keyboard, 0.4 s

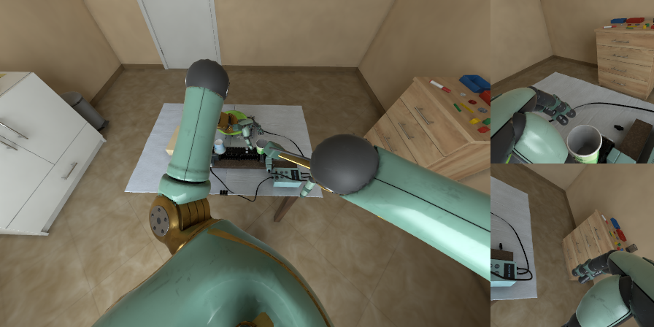R 153 308 158, 0 100 0, 73 0 69, 81, tips 13 -10 103, 18 89 104, 3 89 105. L 41 476 408, 51 82 -28, -48 0 -88, 68, tips 13 1 105, 18 -79 106, 3 -79 105. Camera 1381, 0 85 53, 100 0 0

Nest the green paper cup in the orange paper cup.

L> d7 f4 w1 e1
